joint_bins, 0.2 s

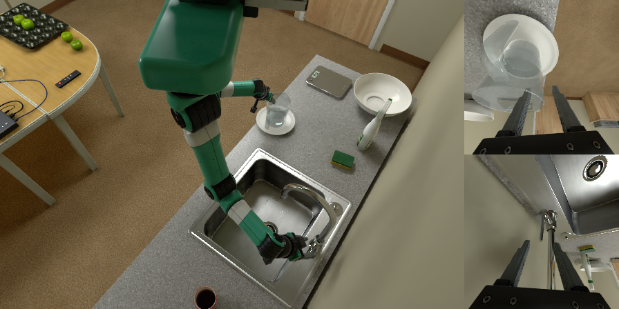R joints 43 9 84 -141 79 108, 376 -344 189, 59 29 -75, -45 90 0, 48. L joints 20 -24 105 152 58 -118, 185 372 128, 24 52 -82, -94 33 -7, 44. Torso joints 600. Base. Camera 162 -689 1261, -8 54 -84, 99 15 0

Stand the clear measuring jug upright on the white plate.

128 128 128 128 128 128 154 114 119 158 128 153 131 187 128 128 128 128
